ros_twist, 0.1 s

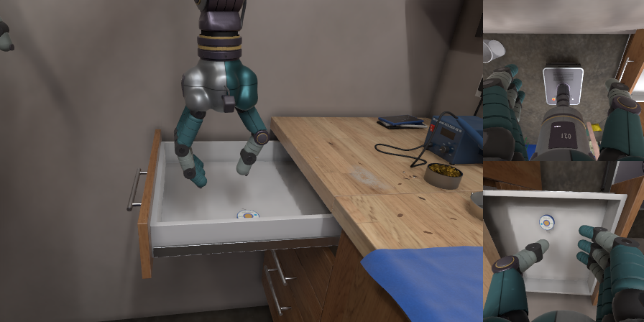R 346 -596 868, 1 -4 -100, -3 100 -5, 70, tips 0 -50 232, 37 48 235, 0 48 235, -37 48 235. L 552 -4 1092, 0 0 -100, 0 -100 0, 202, tips 0 120 232, 37 -117 234, 0 -117 234, -37 -117 234. Camera -309 -511 1191, 89 -18 -42, -17 -98 6

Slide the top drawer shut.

right_twist: {linear: {x: 0.064, y: 0.205, z: 0.081}, angular: {x: -0.09, y: -0.02, z: 0.10}}
right_gripper: {position: 0.070}
right_thumb: {thumb_x: 0.000, thumb_y: 0.000, thumb_z: 0.000}
right_index: {index_x: 0.000, index_y: 0.000, index_z: 0.000}
right_middle: {middle_x: 0.000, middle_y: 0.000, middle_z: 0.000}
right_ring: {ring_x: 0.000, ring_y: 0.000, ring_z: 0.000}
left_twist: {linear: {x: 0.000, y: 0.001, z: 0.000}, angular: {x: 0.00, y: 0.00, z: 0.00}}
left_gripper: {position: 0.202}
left_thumb: {thumb_x: 0.000, thumb_y: 0.000, thumb_z: 0.000}
left_index: {index_x: 0.000, index_y: 0.000, index_z: 0.000}
left_middle: {middle_x: 0.000, middle_y: 0.000, middle_z: 0.000}
left_ring: {ring_x: 0.000, ring_y: 0.000, ring_z: 0.000}
